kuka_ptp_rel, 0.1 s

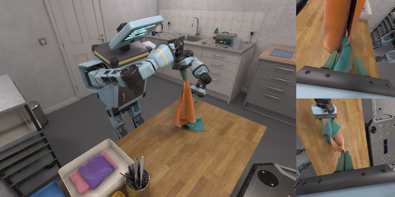R joints 115 -4 -72 80 80 -100 -8, 461 108 1218, 32 12 -94, 95 -2 32, 2. L joints 87 62 -88 97 129 -60 -78, 447 231 976, -7 -74 -67, -100 10 0, 51. Torso joints 492. Base. Camera 930 -661 1651, -61 58 -54, 71 70 -4

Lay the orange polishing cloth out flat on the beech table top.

R: GRIP(0.0)
L: PTP_REL {A1 0.65, A2 0.72, A3 -0.84, A4 1.89, A5 -2.83, A6 1.29, A7 3.31}
L: GRIP(54.7)
